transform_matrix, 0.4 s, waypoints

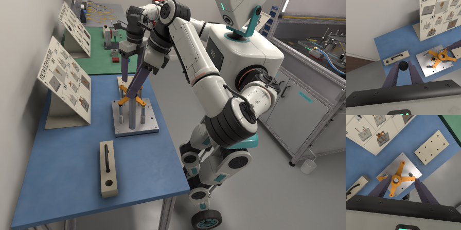R 469 -86 223, 7 -6 -100, -66 -75 -1, 82. L 461 202 333, 42 -4 -91, -10 -100 0, 33. Base. Camera 446 761 709, -17 -75 -64, -99 13 11
right matrix: 0.744 -0.664 0.074 0.469 -0.662 -0.748 -0.059 -0.086 0.095 -0.005 -0.995 0.223; gripper: 0.082
left matrix: 0.904 -0.098 0.416 0.461 -0.088 -0.995 -0.042 0.202 0.419 0.001 -0.908 0.333; gripper: 0.033
base: 0.000 0.000 0.000

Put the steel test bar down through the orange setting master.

right matrix: 0.872 -0.411 0.266 0.465 -0.394 -0.911 -0.118 -0.250 0.291 -0.002 -0.957 0.235
left matrix: 0.825 -0.409 0.389 0.466 -0.370 -0.912 -0.176 0.043 0.427 0.001 -0.904 0.349; gripper: 0.000
